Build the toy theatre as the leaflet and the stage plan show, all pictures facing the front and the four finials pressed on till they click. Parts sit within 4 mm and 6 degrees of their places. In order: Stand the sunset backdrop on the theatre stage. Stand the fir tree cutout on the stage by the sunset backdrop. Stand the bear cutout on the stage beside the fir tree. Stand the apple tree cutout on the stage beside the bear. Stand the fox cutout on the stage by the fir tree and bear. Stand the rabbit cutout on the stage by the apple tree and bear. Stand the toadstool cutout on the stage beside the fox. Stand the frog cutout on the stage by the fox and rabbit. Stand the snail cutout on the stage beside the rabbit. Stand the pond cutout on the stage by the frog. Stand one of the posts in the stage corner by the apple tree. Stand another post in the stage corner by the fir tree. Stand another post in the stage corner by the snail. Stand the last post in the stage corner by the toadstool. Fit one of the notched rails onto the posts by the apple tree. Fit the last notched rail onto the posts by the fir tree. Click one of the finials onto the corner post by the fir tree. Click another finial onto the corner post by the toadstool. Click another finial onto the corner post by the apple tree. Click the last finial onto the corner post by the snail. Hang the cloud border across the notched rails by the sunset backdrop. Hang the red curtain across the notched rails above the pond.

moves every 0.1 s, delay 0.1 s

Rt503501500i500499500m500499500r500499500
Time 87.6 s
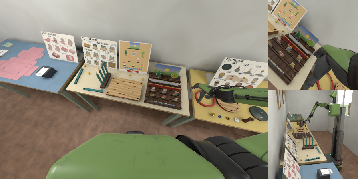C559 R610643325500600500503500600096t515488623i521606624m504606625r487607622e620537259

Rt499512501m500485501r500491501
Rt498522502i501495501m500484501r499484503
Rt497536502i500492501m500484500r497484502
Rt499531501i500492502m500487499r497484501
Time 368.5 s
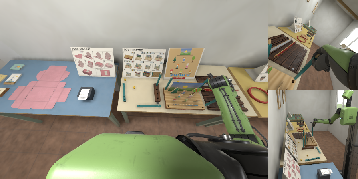C559 R643636316522597498597478491014t520562614i522583626m504598625r491533567e604600245

R499499500
hold
R499496499
R500493499499501500500
R500493500
R500495500499500500500
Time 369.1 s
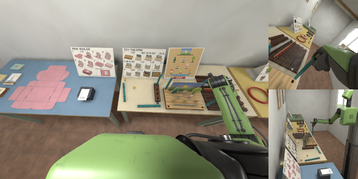C559 R643634316523597497597477491014t520562614i522583626m504598625r491533567e605600246

R500497500
R500498499
hold
hold
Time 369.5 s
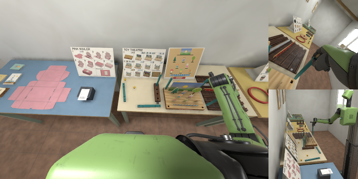C559 R643633316523597496597477491014t520562614i522584626m504598625r491533567e605600246

R500499500500500500500
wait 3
R500502500
R500509500e500509500
R499518500e500518500
R499524500e500524500
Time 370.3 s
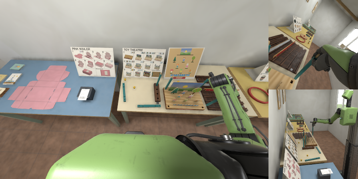C559 R643633316523597496597477491014t520562614i523584626m504598625r491533567e605600246

R500525501e499524500
R500522500e500523501
R499515500e500518501
R499506500
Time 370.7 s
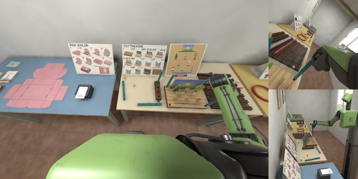C559 R643634316523597496597477491014t520562614i522584626m504598625r491533567e605600246

hold
hold
hold
hold
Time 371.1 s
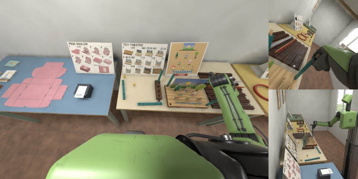C559 R643633316523597496597477491014t520562614i522584626m504598625r491533567e605600246

R500500500
R500499500
hold
R500500500
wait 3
R499501499
R499504500e500505500
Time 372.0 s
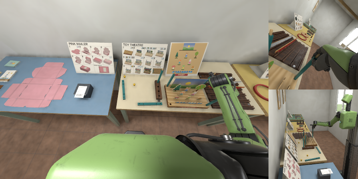C559 R643633316523597496597477491014t520562614i523584626m504598625r491533567e605600246

R500505500e500507501
R500503500
hold
hold
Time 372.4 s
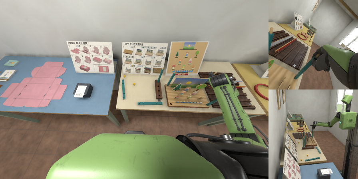C559 R643633316523597496597477491014t520562614i523584626m504598625r491533567e605600246

R500500500
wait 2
R500504500e500505500
R499510500e500510500
R499512500e500513500
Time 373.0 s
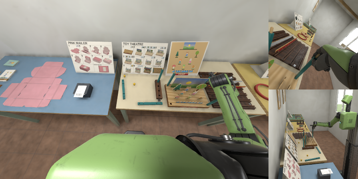C559 R643633316523597496597477491014t520562614i523584626m504598625r491533567e605599246

R500508500e500509500
hold
hold
Rt499495503i500497500
Rt495475511i500510499
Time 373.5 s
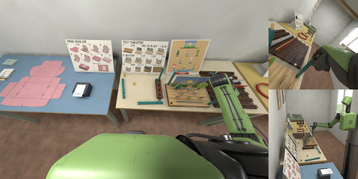C559 R643633316523597496597477491014t520562614i523584626m504598625r491533567e605600246

Rt494468512i500513499
Rt494467509i500513498
Rt498492502i499505499
Rt501507498i499499500
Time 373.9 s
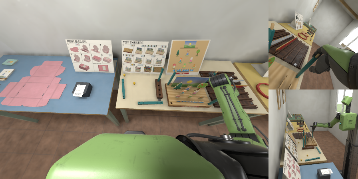C559 R643633316523597496597477491049t514533626i523595625m504598625r491533567e605600246

Rt502514497i499497501
Rt502510498
hold
hold
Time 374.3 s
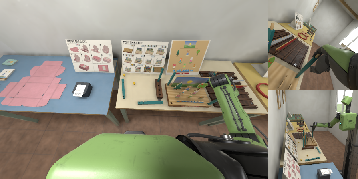C559 R643633316523597496597477491041t515541624i522594625m504598625r491533567e605600246

hold
hold
R499496500e500496500
R499489500e500489500
R500481500e500482500
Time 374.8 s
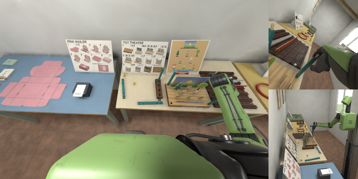C559 R643633316523597496597477491039t516543624i521593626m504598625r491533567e605600246

R500475500e501477501
R500470499e501475501
R500472499e501475501
R500475500e500476501
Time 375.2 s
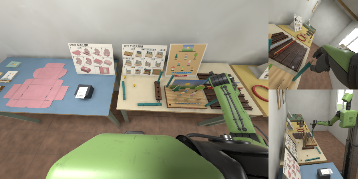C559 R643631316523597496597476491039t516543624i521593626m504598625r491533567e605601246

R500477500e500477500
R500475500e500477500
R500476499e500477500
R500476499e500477500
